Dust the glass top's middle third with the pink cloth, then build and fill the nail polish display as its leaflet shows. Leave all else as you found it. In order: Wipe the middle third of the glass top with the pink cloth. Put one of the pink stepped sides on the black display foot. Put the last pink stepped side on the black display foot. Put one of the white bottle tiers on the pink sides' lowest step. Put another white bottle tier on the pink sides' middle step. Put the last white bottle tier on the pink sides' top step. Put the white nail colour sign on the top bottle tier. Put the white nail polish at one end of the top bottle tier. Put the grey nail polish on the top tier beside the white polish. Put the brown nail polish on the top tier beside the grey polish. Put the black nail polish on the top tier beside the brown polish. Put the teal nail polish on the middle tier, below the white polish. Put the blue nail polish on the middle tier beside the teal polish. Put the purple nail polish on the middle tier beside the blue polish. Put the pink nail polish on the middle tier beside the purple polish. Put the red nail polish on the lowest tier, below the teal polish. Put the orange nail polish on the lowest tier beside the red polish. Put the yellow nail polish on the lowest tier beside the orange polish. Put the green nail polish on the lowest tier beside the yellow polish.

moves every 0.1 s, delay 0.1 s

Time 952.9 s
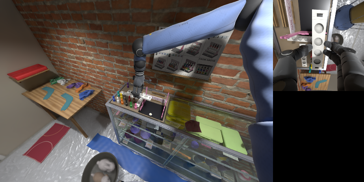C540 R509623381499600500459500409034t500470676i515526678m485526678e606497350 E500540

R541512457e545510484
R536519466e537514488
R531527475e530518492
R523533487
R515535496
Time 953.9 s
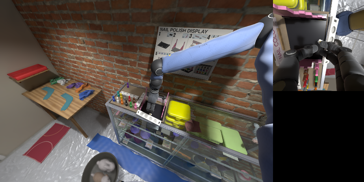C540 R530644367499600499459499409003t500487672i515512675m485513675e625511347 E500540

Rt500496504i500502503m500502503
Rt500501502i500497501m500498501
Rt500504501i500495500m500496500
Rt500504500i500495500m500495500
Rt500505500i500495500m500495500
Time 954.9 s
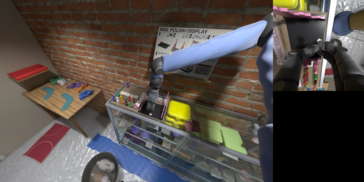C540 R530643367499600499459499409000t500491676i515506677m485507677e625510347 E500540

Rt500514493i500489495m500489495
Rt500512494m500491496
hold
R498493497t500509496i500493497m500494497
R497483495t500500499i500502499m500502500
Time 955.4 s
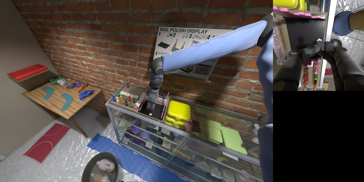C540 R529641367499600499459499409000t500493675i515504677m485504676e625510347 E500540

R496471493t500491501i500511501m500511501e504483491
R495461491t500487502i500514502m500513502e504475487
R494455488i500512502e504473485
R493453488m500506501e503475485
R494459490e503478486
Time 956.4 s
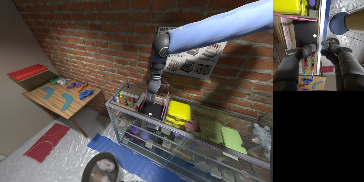C540 R527614361499600500459499409015t500480677i515518678m485518678e626492337 E500540

hold
hold
hold
R498498498
R498498498
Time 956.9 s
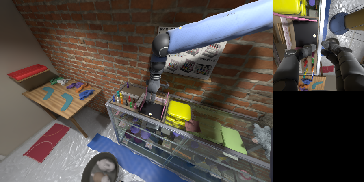C540 R526613361499600499459499409015t500480677i515518678m485518678e626491337 E500540

hold
hold
B498500502
B491500508
B481500516
B471500525
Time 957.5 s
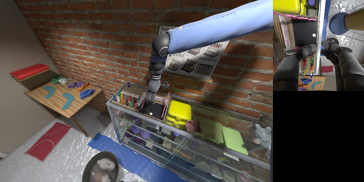C540 R526614359499600499459499409015t500480677i515518678m485518678e626491336 E500540

B462499533
B453499541
B446499547
B440498552
B435497557
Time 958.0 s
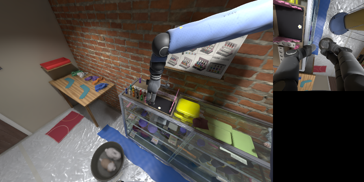C540 R526613360500600499459499409015t500480677i515518678m485518678e626491336 E500540

B431497560
B429497561
B429497562
B430498561
B433498558
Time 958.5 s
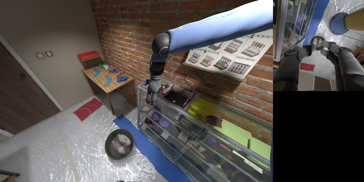C540 R527613361500600499459499409015t500480677i515518678m485518678e629491338 E500540

B436498555
B443498550
B448498545
B457499537
B466500529
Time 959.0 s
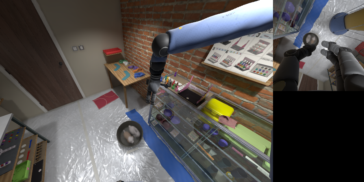C540 R527613361500600499459499409015t500480677i515518678m485518678e626492339 E500540

B475500521
B486500513
hold
hold
hold
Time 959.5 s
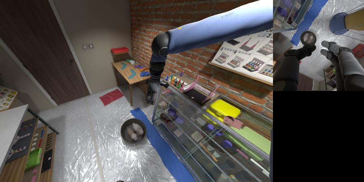C540 R526614361500600499459499409015t500480677i515518678m485518678e626492338 E500540

hold
hold
hold
hold
hold
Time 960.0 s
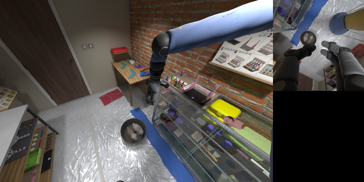C540 R526613360499600500459499409015t500480677i515518678m485518678e626491338 E500540

hold
hold
R499501498
R499504498e503508499
R498508498e503512499
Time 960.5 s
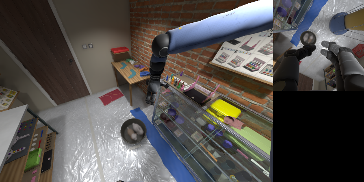C540 R526614360499600499459499409015t500480677i515518678m485518678e626492337 E500540

R498511498e503516499
R498513499e503517499
R499518499e503521500
R499521499e503523501
R499524499e503526502
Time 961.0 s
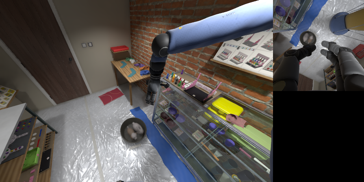C540 R526614360499600499459499409015t500480677i515518678m485518678e626492338 E500540

R499523498e502526501
R498521498e503524500
R498519498e503523499
R499520499e503524499
R499522499e503526500
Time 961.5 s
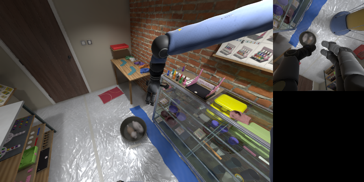C540 R526615360500600499459499409015t500480677i515518678m485518678e626492338 E500540

R499521499e503525500
R498519499e503523499
R498521499e502524500
R499521498e502524500
R499519498e503523499
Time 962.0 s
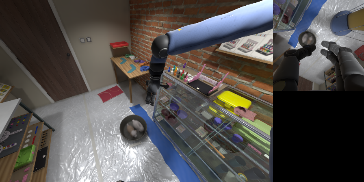C540 R526615360500600499459499409015t500480677i515518678m485518678e626493338 E500540

R499520499e503524499
R499520499e503524499
R499522499e502525500
R498520499e502524500
R498521499e502525500
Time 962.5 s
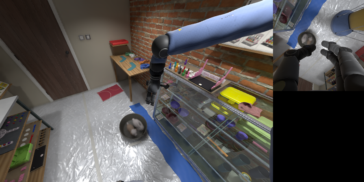C540 R526615361499600499459499409015t500480677i515518678m485518678e626492338 E500540

R499521498e503525500
R499520498e503524500
R499518499e503522500
R499518499e502521499
R499519499e502522499
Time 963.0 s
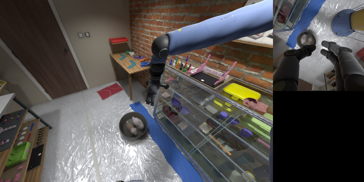C540 R526615361499600499459499409015t500480677i515518678m485518678e626493338 E500540

R499520499e502524499
R499521499e503525500
R499520499e503524500
R498520499e502524500
R498520499e502524500
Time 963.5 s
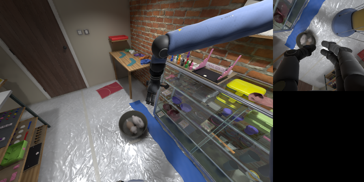C540 R526615361499600499459499409015t500480677i515518678m485518678e626492338 E500540

R499521498e502524500
R499521498e503523500
R499519499e503523499
R499519499e503524499
R499520499e502524500
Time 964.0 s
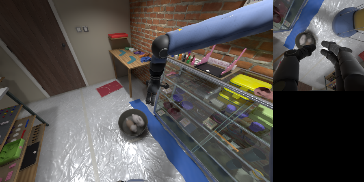C540 R526615361499600499459499409015t500480677i515518678m485518678e626491338 E500540

R499521499e502524501
R499519499e502522500
R499518499e502522499
R499519499e502523499
R499521499e502525500
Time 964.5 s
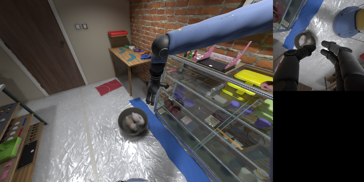C540 R526615361500600499459499409015t500480677i515518678m485518678e626492338 E500540

R499520499e502523500
R499517499e502521499
R499513499e503519497
R499510499e503515498
R499506499e502510499
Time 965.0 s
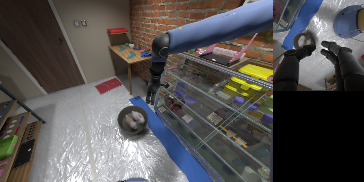C540 R526613361499600499459499409015t500480677i515518678m485518678e626491337 E500540

R499503499
hold
hold
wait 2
R499501499
R499504499e502507500
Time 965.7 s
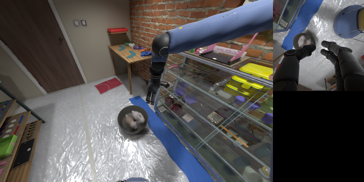C540 R527613361499600499459499409015t500480677i515518678m485518678e626492338 E500540

R499507499e502511500
R499510499e502515499
R499513499e502517500
R499517499e502520500
R499520499e502523500
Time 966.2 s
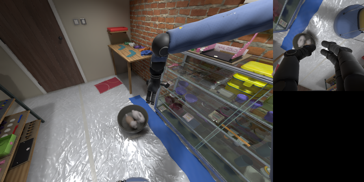C540 R526613361499600499459499409015t500480677i515518678m485518678e626493338 E500540

R499524499e502526501
R499525499e502527502
R499525499e502527502
R499521499e502525500
R499520499e502524500
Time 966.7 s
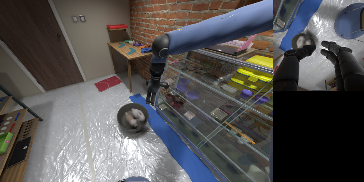C540 R527615361499600499459499409015t500480677i515518678m485518678e626494338 E500540

R499520499e502524500
R499521499e502523500
R499521499e502524500
R499519499e502523500
R499520499e502523500
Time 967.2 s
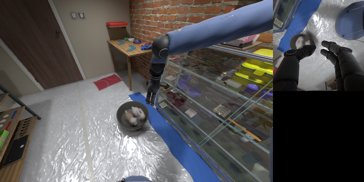C540 R526615361499600499459499409015t500480677i515518678m485518678e626494338 E500540

R499520499e502523500
R499519500e502523500
R499518500e502522500
R499519499e502522500
R499519499e502522500
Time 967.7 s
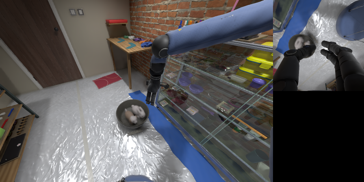C540 R526615361499600499459499409015t500480677i515518678m485518678e626493339 E500540

R499520499e502523500
R500519499e502523499
R500521499e502524500
R499520499e502523500
R499520499e502524500
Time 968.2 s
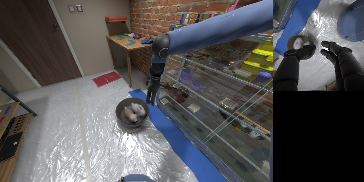C540 R527615361499600499459499409015t500480677i515518678m485518678e626494339 E500540

R499521499e502524500
R499521499e502524500
R499521500e502524501
R499518500e502522500
R500519499e502522500
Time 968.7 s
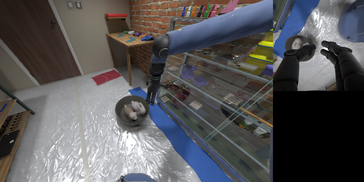C540 R527615361499600499459499409015t500480677i515518678m485518678e626494339 E500540

R499519499e502522500
R499519499e502522500
R499519500e502522500
R500519499e502523500
R500520499e502523500
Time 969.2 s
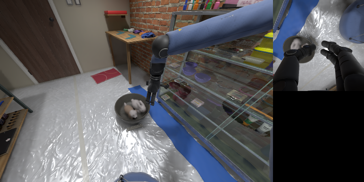C540 R527615361499600499459499409015t500480677i515518678m485518678e627494339 E500540

R499519499e502523500
R499518500e501522500
R499518500e501522500
R500521499e501523500
R500521499e502524500
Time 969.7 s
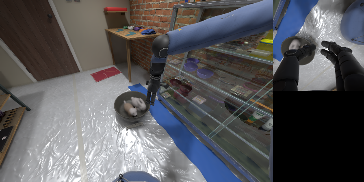C540 R527615361499600499459499409015t500480677i515518678m485518678e627494339 E500540

R499519499e502523500
R499519499e501523500
R499519499e501522500
R500517500e502521499
R499513500e502518498
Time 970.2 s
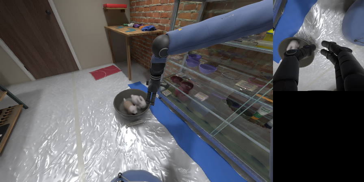C540 R527615361499600499459499409015t500480677i515518678m485518678e627493338 E500540

R499510499e502515498
R499506499
hold
hold
hold
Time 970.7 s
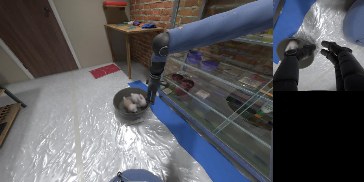C540 R527613361499600499459499409015t500480677i515518678m485518678e627492338 E500540

R500500500
hold
hold
R497506499501503501500
R493517499502507503500
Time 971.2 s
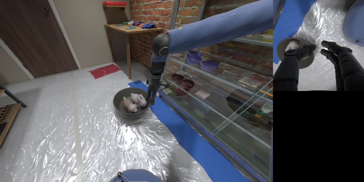C540 R526614361499600500458499409015t500480677i515518678m485518678e627492338 E500540

R488531500503513505500
R483542501505519507500e501536516
R480552501506523508500e500542519
R479556501507525509500e498547521
R478557501507526510500e495551522
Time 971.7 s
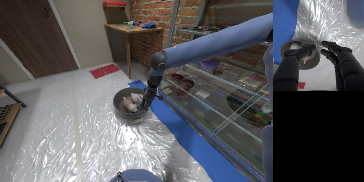C540 R518637362489599510430499429015t500480677i515518678m485518678e626510348 E500540

R477559501507526510500e492554523
R477559501507526510500e488555522
R477557501508526510500e484556521
R477558501508525510500e478561521
R477558501508525510500e475562519
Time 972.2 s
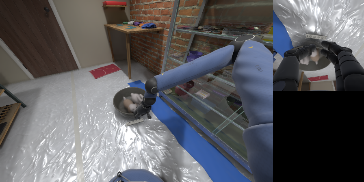C540 R505668364481594528406491468015t500480677i515518678m485518678e616538360 E500540

R478559504507523509500e474564516
R479557508506519508500e476562510
R481556513505515506500e479558506
R482556519504512504500e484555504
R483554524503507503500e486548499
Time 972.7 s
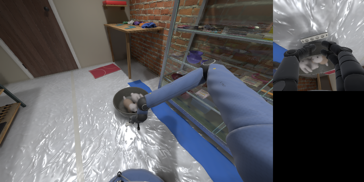C540 R495698370482589542402481499015t500480677i515518678m485518678e602567366 E500540

R485555528e490542498
R486550530501501501500e488535498
R487546529e487531498
R489539525
R492530520
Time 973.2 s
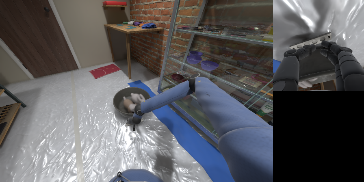C540 R488725385483589543402480502015t500480677i515518678m485518678e594585365 E500540

R495517512
hold
hold
hold
hold
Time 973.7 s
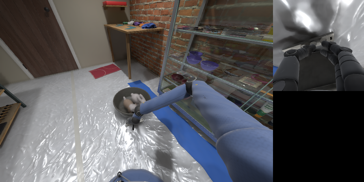C540 R486729388482588543402479501015t500480677i515518678m485518678e593589365 E500540

R500499500
R501499501
hold
hold
R500498500
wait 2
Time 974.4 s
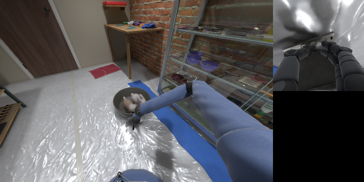C540 R487729388482588543402479501015t500480677i515518678m485518678e594588365 E500540

R499500502
R498502504
R498503504
R498503504
R499502504
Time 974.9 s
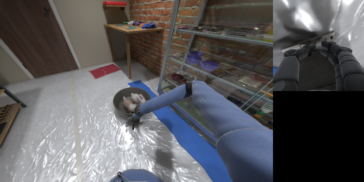C540 R486730389482588543402479501015t500480677i515518678m485518678e593589365 E500540

R499502504e495501501
R498502504
R498503504
R499503502
R500503501
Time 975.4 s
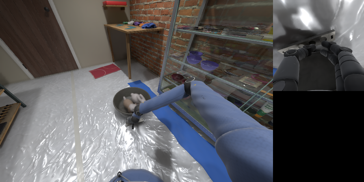C540 R485732392482588543402479501015t500480677i515518678m485518678e591590365 E500540

R500503500
R500504500
R500504500
R500504500
R500499500
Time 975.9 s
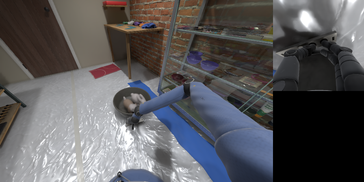C540 R485734392482588544402480501014t500481676i515518678m485518678e591591365 E500540

hold
hold
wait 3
R501499492t500499501
R503499484
R504500479
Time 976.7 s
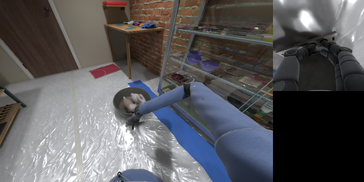C540 R486734389482588543402479501014t500481677i515518678m485518678e592592364 E500540

R505500478e503503498
R505500477t500498500
R504500477
R505500477e512515492
R505500476e517522488
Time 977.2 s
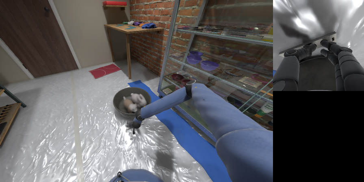C540 R488734378482588544402479501015t500480677i515518678m485518678e596595362 E500540

R505500477e515519489
R504500477e508512493
R504500479e504508495
R504500481e503506496
R503500489
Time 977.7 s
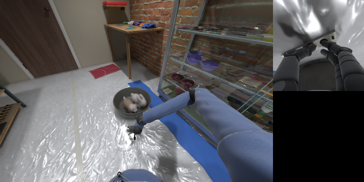C540 R490734367482588544402480501015t500480676i515518678m485518678e601600359 E500540

R501500495t500499501
hold
hold
R502488497
R503478495500498499500
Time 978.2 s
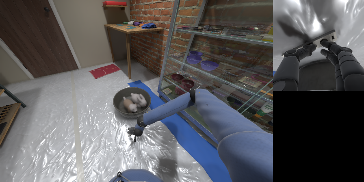C540 R492731364482588543402480501015t500480677i515518678m485518678e602600359 E500540

R505477497500489497500e506477505
R505484500499479494500t500501500e507472506
R505492502498473492500e516484499
R505497504498470492500e515486498
R505500505498469492500
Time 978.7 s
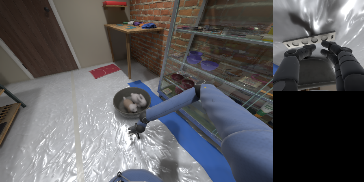C540 R494726364477591535407489466015t500480677i515518678m485518678e607590360 E500540

R503499506497469492500e504485502
R504500504497470491500e504494500
R504500505498470492500e498490503
R504500505498470492500e488483508
R503500506498470491500e488489507
